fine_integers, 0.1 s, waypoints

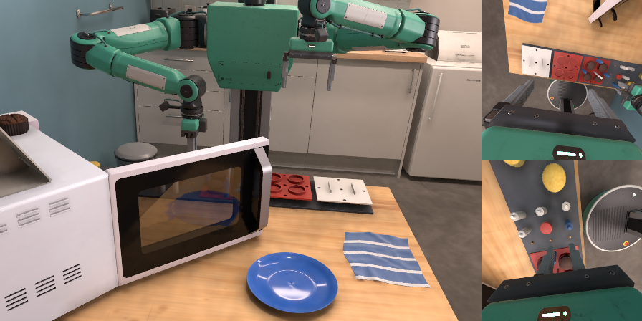R 482 -148 103, 0 0 -100, -100 -1 0, 30. L 548 183 359, 0 0 -100, 0 -100 0, 110. Base. Camera 1708 94 634, -91 -7 -41, -9 100 4
48174,-14758,10270,-22296,22069,-8,2962,54814,18284,35920,31411,19,-29,11000,0,0,0

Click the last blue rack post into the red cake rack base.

46272,-17592,10192,-22233,22217,16,2962,54838,18279,35912,31418,21,-13,11000,37,66,0
